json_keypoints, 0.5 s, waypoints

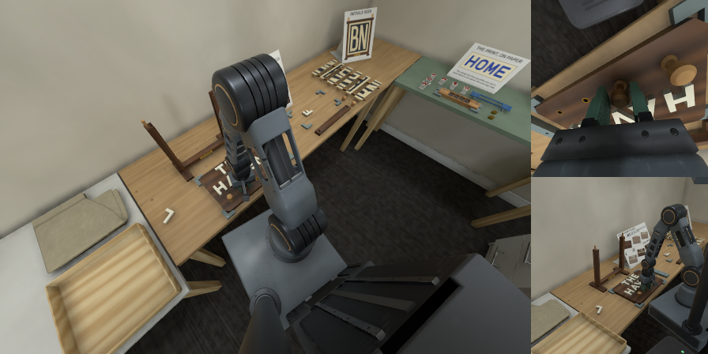R 350 28 805, 0 0 -100, 13 99 0, 32. Base. Head -31 60. Camera -3 132 1497, 43 -26 -87, -52 -86 0
{"arm": {"points": [349.8, 28.7, 925.4, 346.7, 2.3, 805.5, 353.3, 54.3, 805.3]}, "base": [0.0, 0.0, 0.000], "head": [-0.544, 1.048]}

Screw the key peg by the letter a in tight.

{"arm": {"points": [349.8, 28.8, 925.4, 348.7, 18.2, 805.5, 351.3, 38.5, 805.4]}, "base": [-0.2, 0.0, 0.000]}
